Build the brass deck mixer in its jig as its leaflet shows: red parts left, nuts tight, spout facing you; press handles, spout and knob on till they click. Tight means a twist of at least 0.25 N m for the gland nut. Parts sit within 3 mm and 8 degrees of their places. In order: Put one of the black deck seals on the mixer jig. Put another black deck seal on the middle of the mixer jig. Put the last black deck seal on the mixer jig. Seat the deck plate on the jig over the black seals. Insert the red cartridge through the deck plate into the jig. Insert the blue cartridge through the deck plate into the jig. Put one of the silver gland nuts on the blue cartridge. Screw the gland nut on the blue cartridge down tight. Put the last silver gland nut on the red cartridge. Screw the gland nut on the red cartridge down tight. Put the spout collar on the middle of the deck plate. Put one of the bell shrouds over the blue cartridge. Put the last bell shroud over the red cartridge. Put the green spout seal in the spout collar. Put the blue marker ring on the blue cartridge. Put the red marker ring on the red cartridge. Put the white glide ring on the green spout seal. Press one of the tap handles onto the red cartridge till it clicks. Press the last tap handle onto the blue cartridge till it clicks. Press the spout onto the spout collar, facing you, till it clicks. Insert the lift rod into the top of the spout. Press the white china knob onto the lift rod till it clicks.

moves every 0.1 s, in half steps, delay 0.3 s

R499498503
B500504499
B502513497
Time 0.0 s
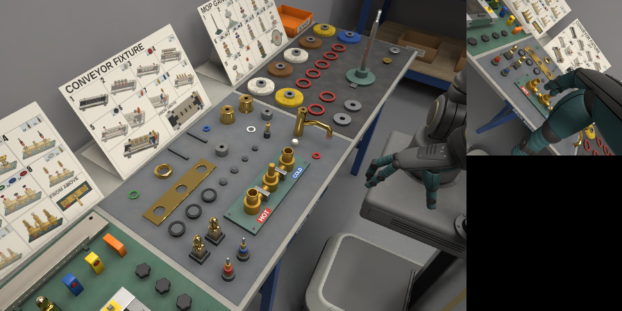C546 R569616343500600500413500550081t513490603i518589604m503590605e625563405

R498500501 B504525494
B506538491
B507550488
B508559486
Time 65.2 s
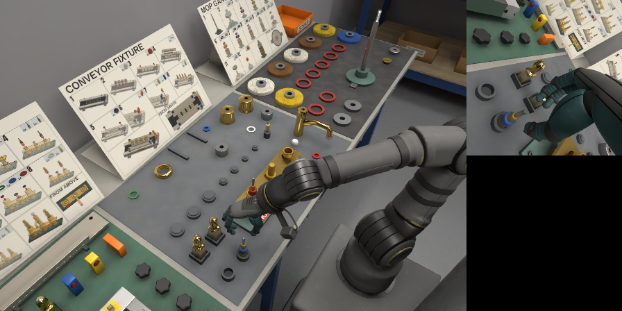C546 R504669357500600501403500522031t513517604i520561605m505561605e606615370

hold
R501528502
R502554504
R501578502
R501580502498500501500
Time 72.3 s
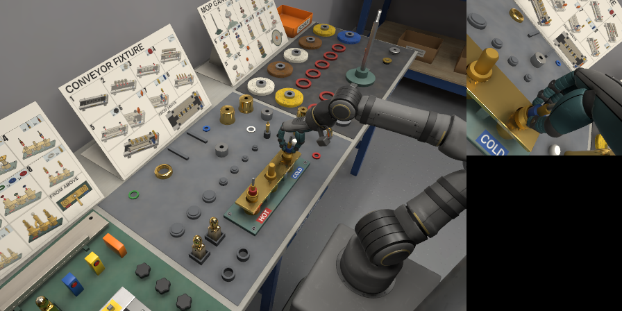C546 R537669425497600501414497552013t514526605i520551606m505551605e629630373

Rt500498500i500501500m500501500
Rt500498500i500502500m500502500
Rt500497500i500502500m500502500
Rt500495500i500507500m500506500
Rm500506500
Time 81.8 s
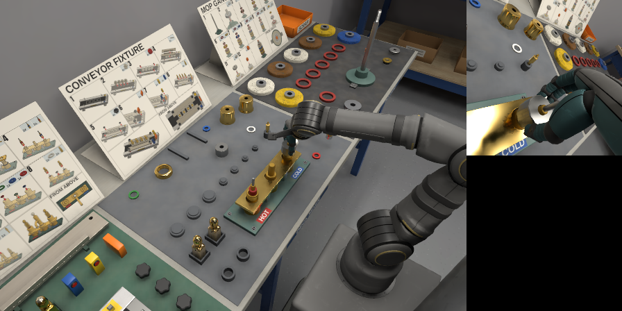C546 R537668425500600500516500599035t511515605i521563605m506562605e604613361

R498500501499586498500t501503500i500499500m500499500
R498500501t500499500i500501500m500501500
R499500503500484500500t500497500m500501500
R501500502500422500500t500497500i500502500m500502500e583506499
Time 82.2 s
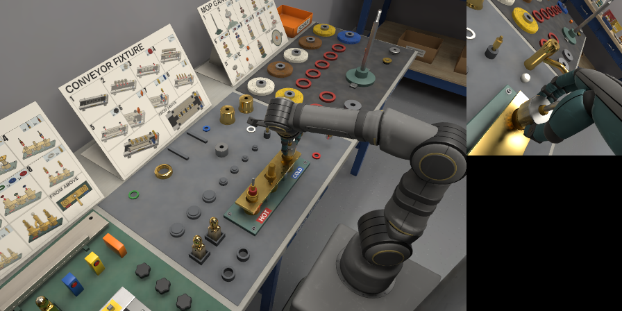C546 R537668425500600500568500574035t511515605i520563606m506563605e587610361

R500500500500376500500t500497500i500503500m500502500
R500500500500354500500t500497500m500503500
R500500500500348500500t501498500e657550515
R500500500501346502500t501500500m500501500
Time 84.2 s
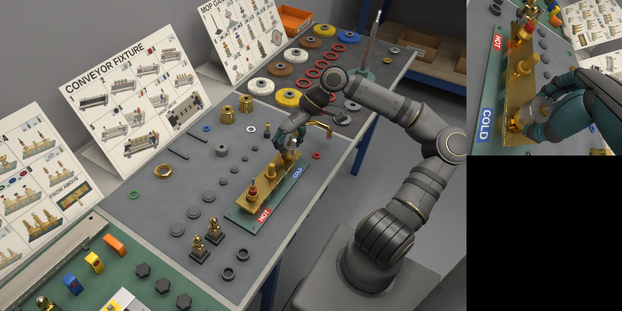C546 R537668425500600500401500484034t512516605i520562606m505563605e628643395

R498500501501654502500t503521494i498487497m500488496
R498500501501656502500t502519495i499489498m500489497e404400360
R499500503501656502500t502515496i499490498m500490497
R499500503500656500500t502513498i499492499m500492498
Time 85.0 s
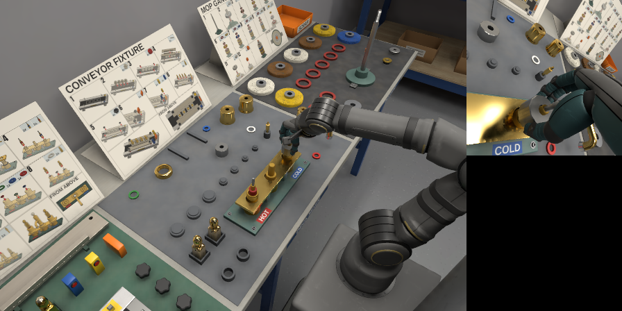C546 R537668425500600499492501600034t513516605i521562606m506563605e607613356

R500500500502614499500t500503500i500498500m500499500
Rt501500500i501501500m500501500
R500500500502492499500t501499500i500502500m500501500
R500500500500426500500t501499500i500502500m500502500e571504482
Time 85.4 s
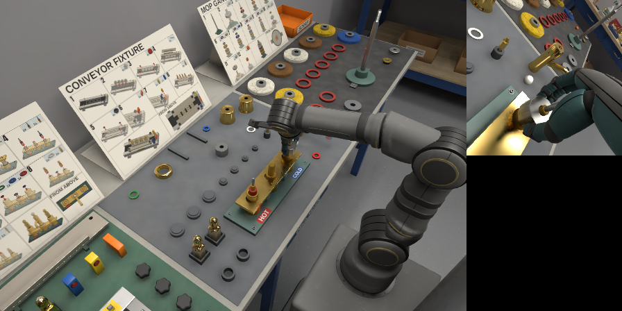C546 R537668425500600500565501576035t512515605i520562605m506563606e586609359

R501500502500376500500t500498500i500503500m500503500
R500500500500354500500t500496500i500504500m500504500
R500500500500348500500i500503500m500503500e642536487
R500500500500346500500t500498500m500501500
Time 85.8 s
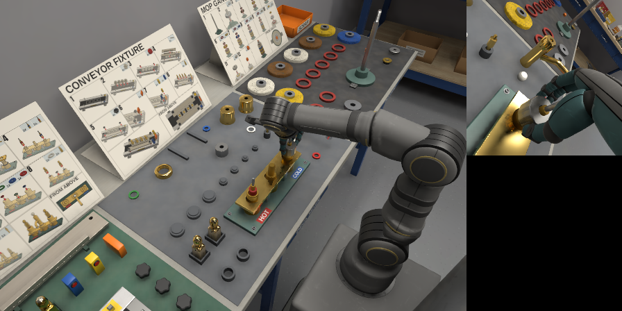C546 R537668425500600500549500587039t513514605i521565606m506565606e591610358

R498500501501346502500i499500500e633560539
R499500503501346502500t500501500
R499500503501346502500e612588611
R499500503501344502500i500499500
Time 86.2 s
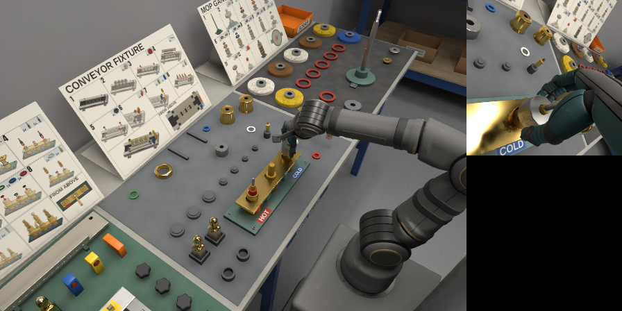C546 R537668425501600499470501595044t513511605i521567606m506568606e612616357

R499502503501344502500e561612664
R499504503500344500500
R497506504500344500500e485606666
R496506502500350500500t500503500i500497500m500496500
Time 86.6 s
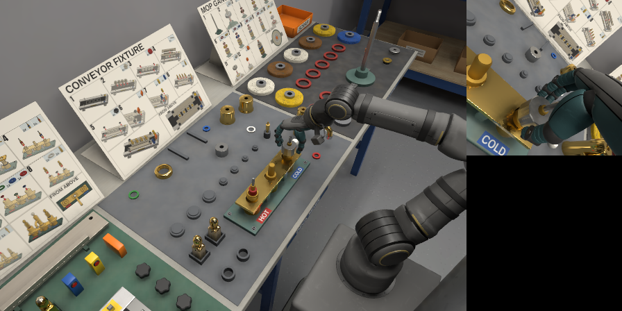C546 R537668425500600500409500542043t513511605i520567606m506567606e628630376

R496504502500384500500t500505500i500495500m500494500
Ri500494500
R500500500500508500500t500505500m500496500
R500498500500576500500t500512498i499494499m499494498e537464432
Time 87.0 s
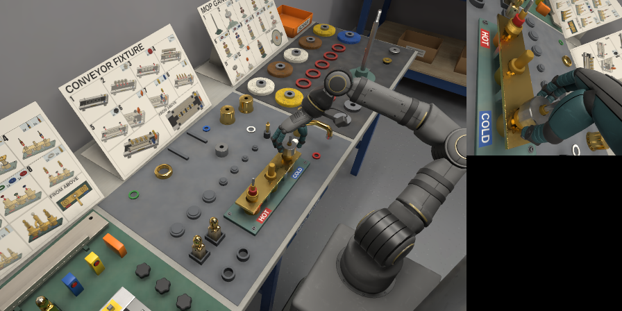C546 R537668425500600500406500465039t513513605i520564606m506564606e625645399

R502498499500624500500t501525493i499488497m499488496
R500498500500646500500t503528491i498486496m499486494e534410352
R500498500500654500500t503523493i498488497m500488496
R498498501500656500500t503518496i498490498m500490497e465388331
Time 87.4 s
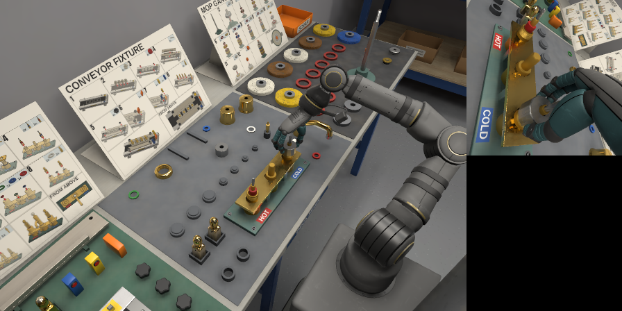C546 R537668425500600500401500483033t512516605i520562606m505562606e627642394

R498500501501656502500t502515496i499491498m500492497
R498500501501656502500t502512497i499493498m500493497
R498500501501654502500t502510498i499494499m500494498e385418395
R498500501500654500500t501508498
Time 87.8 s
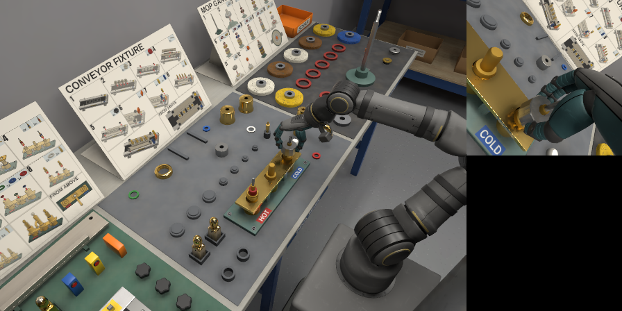C546 R537668425501600500421501561033t513517605i520563605m505563606e625625369

R499500503500654500500t501512498i498491499m500492498
R499500503502656499500t502515496i498490498m500490497
R498500501502656499500t502517496i498489498
R498500501502648499500t501514497i499493498m500493498
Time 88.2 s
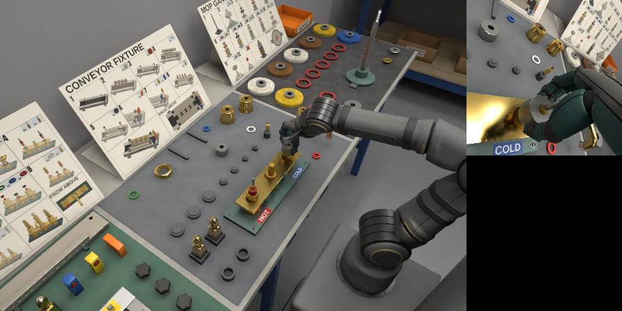C546 R537668425500600499491501600034t513516604i520563605m505563605e606613355

R498500501502614499500t500505500i500498500m500498500
R498500501502576499500t500499500i500501500m500501500
R500500500t500499500i500502500m500502500
Rt501498500i500502500m500502500
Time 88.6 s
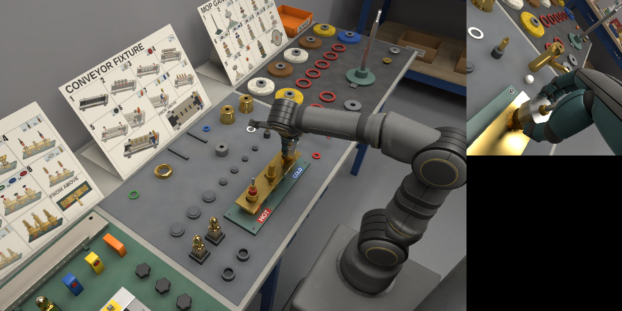C546 R537669425499600499565501576034t513516604i520562605m505562605e586609359

Rt501498500i500503500m500502500
Rt501497500i500503500m500503500
Rm500502500
Rt500499500i500501500
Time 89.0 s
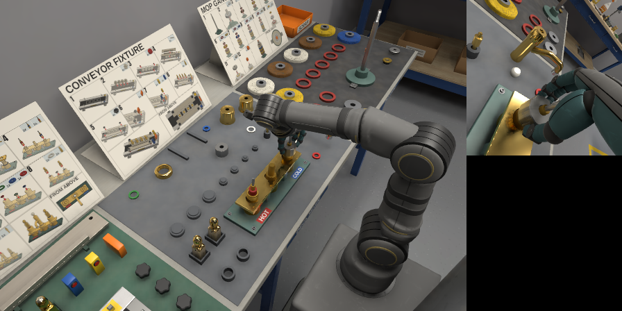C546 R537669425499600500577500564040t513513605i520566605m506565605e582609361

R501500502500492500500
R501500502500454500500
R501500502500410500500
R500498500500372500500e617512467
R500498500500354500500
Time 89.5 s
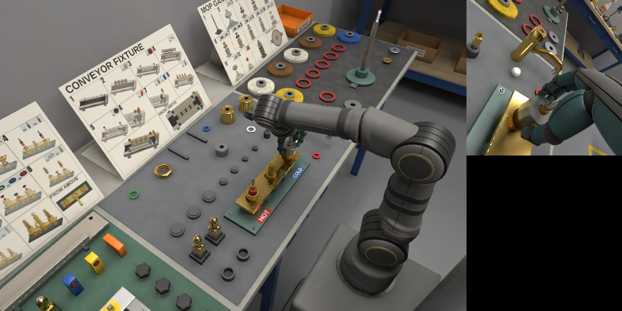C546 R537669425500600500573500568043t513512605i520567605m506567605e583609360

R500498500500348500500
R499500503500346500500e632546504
R498500501501346502500
R499500503501346502500e624568572
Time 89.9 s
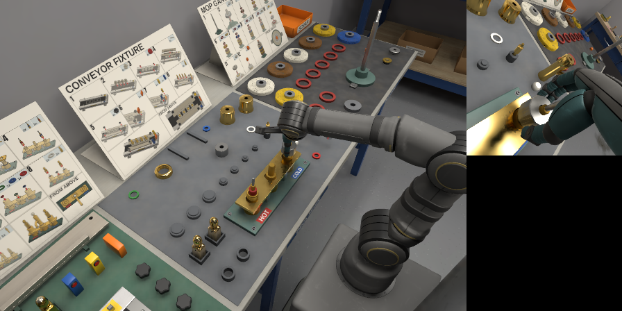C546 R537669425500600499511501599043t513512605i520567605m506567605e601612355

R499500503501346502500
R499500503501346502500e595596643
R499502503501346502500
R499504503501344502500
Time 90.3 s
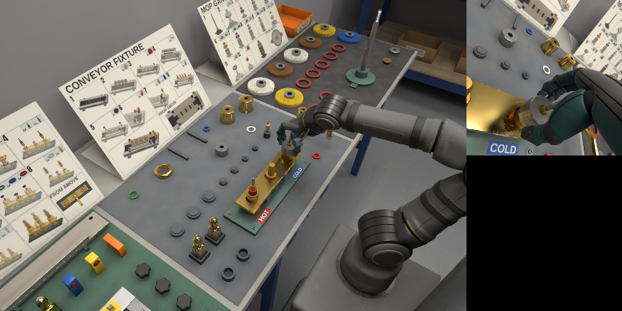C546 R537668425501600499434501575043t513512605i520567605m506567605e621621363

R499506503500344500500e488606669
R496506502500350500500t500503500i500497500m500497500
R496504502500384500500t500505500i500495500m500495500
Ri500495500m500495500
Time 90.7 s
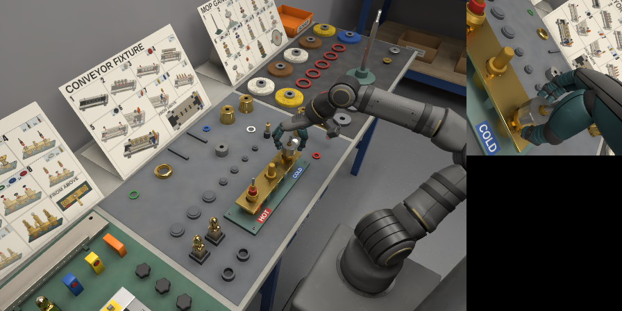C546 R538668425500600500400500502043t513512605i520567605m506567605e629637387

R500500500500508500500t500505500i500495500m500496500
R500498500500576500500t500513498i499494499m500494498e536462430
R500498500499624498500t502527492i498488497m499488495
R500498500500646500500t504533488i498485496m499484494
